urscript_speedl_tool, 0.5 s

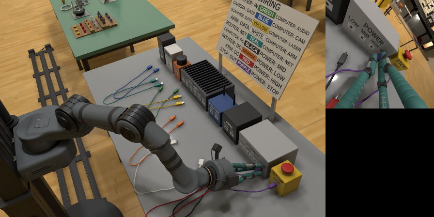R 220 911 639, 84 41 36, 38 -91 17, 16. Base. Camera 963, -8 67 74, 99 12 0

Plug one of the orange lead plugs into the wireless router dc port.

speedl(in_tool([0.001, 0.001, -0.001, 0.00, 0.00, 0.00]), a=5)
rq_move(194)
set_base([0.000, 0.000, 0.000])
